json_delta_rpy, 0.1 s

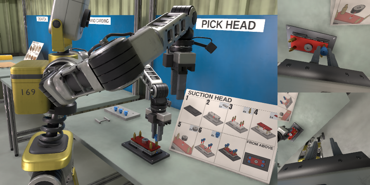R 379 -278 372, 0 0 -100, 0 -100 0, 40. L 413 18 88, 0 0 -100, 50 -87 0, 22. Base. Camera 133 -929 563, 19 94 -27, 98 -19 3

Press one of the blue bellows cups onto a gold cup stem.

{"left": {"grip": 0.00}}
